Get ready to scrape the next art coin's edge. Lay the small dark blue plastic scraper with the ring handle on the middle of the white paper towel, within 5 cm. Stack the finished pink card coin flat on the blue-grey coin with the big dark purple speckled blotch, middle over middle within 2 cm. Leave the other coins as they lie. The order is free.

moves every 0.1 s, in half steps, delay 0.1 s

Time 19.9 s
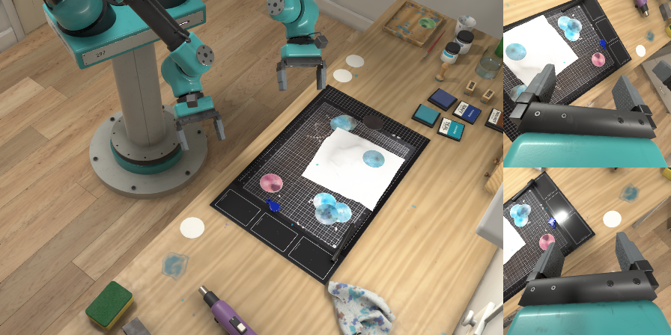C553 R473749456528560425407500464089 L543736483512560421403490478091

R406468503499516502504 L500528413484486491496
R426476503499512502500 L496526430488488493500
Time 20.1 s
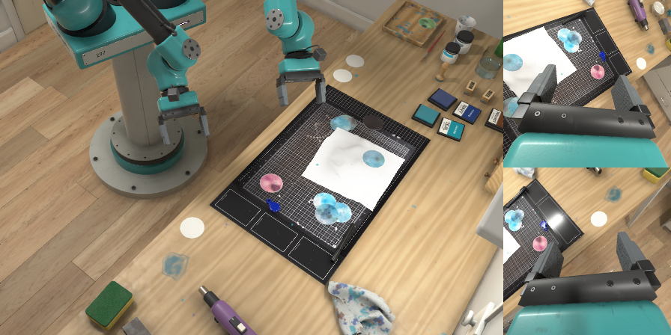C553 R465746456525560424405500468093 L543739476517556419404491474087

R452484502500508500500 L498518456492490497500
R463490500500506500500 L498514466495492496500
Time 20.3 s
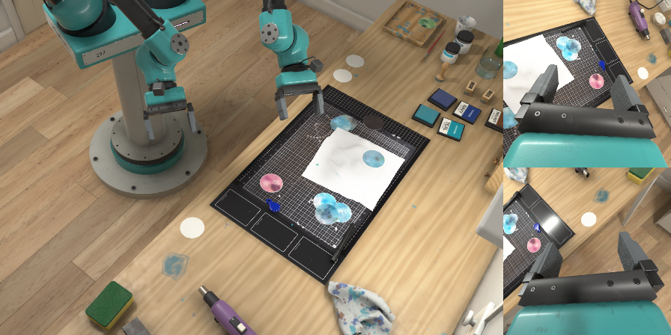C553 R459744457523560423404500472093 L542742470521553418405492470087

R466490500500506500500 L496512468498492496500
R467490501500506500500 L496516468500492497500
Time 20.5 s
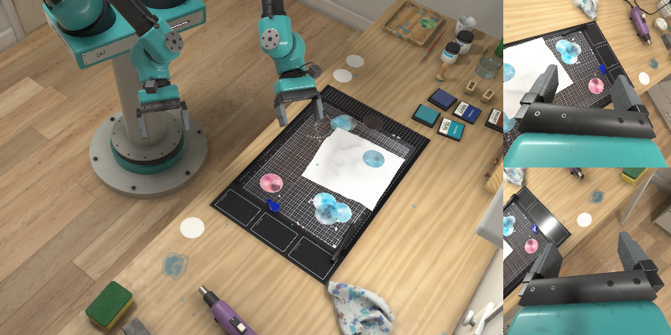C553 R455743457521560423403500474093 L542743466524552418406493468087

R459484502498506499500 L496520462500490497496
R437480501497508500500 L492536447500486497500
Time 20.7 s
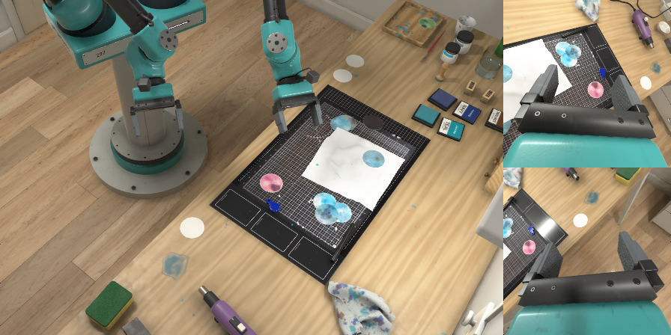C553 R452742457520559422403500475093 L541745463527551419407494465087

R419474502497512500500 L485548437501482496492
R407470501500512500500 L476560431504480495500
